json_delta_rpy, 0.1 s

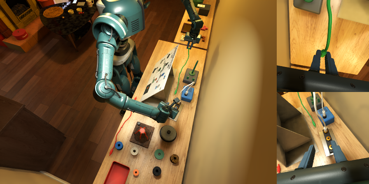R 465 -327 172, 18 69 -70, 97 -26 0, 43. L 466 235 174, 0 7 -100, -100 1 0, 13. Base. Camera 433 -781 996, -20 49 -85, 93 36 -1

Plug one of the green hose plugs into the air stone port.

{"left": {"position": {"x": 0.2, "y": -6.4, "z": 10.6}, "rotation": {"roll": -1.5, "pitch": 0.1, "yaw": 0.4}, "grip": 0.00}}
